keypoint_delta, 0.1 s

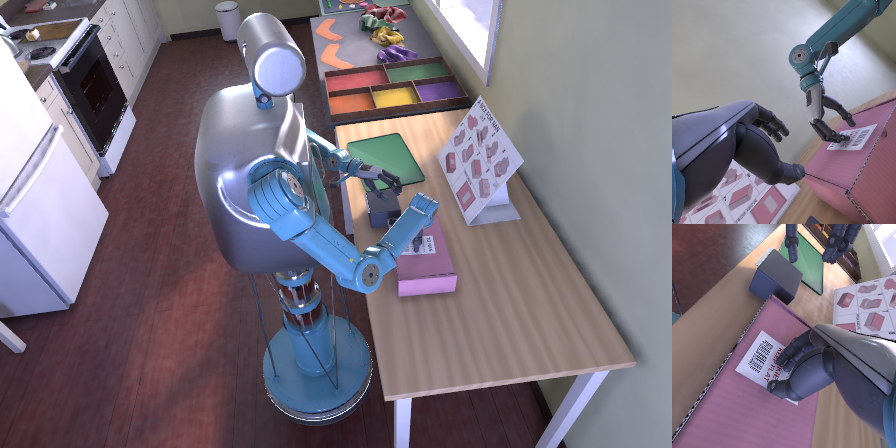R 158 1069 974, -3 97 -23, 14 23 96, 26, tips 15 27 125, 21 68 125, 4 67 125. L 91 987 1130, 59 71 -38, -60 71 38, 51, tips 15 -14 124, 21 -80 125, 4 -80 125. Base. Camera 1166, -6 70 71, 100 9 0

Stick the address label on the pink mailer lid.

R500505498498497492499501500t500500500i501502501m500500500 L500500500498503502503497498t500500500i500500500m500500500 B500500500
